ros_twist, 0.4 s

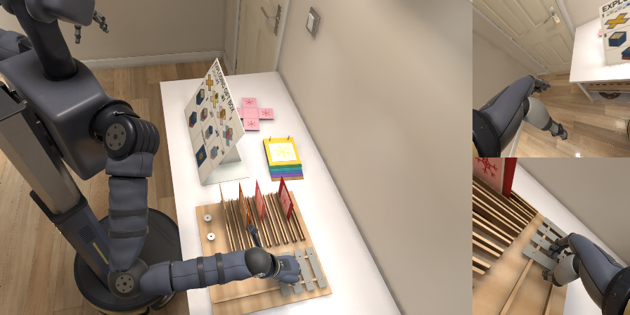R 210 -657 32, 0 0 -100, 82 -57 0, 31, tips 15 24 124, 23 70 125, 6 70 126, -10 40 66, -21 39 59. L 317 374 342, 0 0 -100, -100 0 0, 96, tips 15 12 123, 21 -106 124, 4 -106 125, -13 -107 122, -28 -104 102. Base. Camera -168 -729 1002, 50 38 -78, 66 -75 6

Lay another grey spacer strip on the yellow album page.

right_twist: {linear: {x: -0.010, y: 0.006, z: -0.004}, angular: {x: 0.00, y: 0.00, z: 0.00}}
right_gripper: {position: 0.031}
right_thumb: {thumb_x: 0.000, thumb_y: 0.000, thumb_z: 0.000}
right_index: {index_x: 0.000, index_y: 0.000, index_z: 0.000}
right_middle: {middle_x: 0.000, middle_y: 0.000, middle_z: 0.000}
right_ring: {ring_x: 0.000, ring_y: 0.000, ring_z: 0.000}
right_little: {little_x: 0.000, little_y: 0.000, little_z: 0.000}
left_twist: {linear: {x: 0.000, y: 0.000, z: 0.000}, angular: {x: 0.00, y: 0.00, z: 0.00}}
left_gripper: {position: 0.096}
left_thumb: {thumb_x: 0.000, thumb_y: 0.000, thumb_z: 0.000}
left_index: {index_x: 0.000, index_y: 0.000, index_z: 0.000}
left_middle: {middle_x: 0.000, middle_y: 0.000, middle_z: 0.000}
left_ring: {ring_x: 0.000, ring_y: 0.000, ring_z: 0.000}
left_little: {little_x: 0.000, little_y: 0.000, little_z: 0.000}
cmd_vel: {linear: {x: 0.000, y: 0.000}, angular: {z: 0.000}}
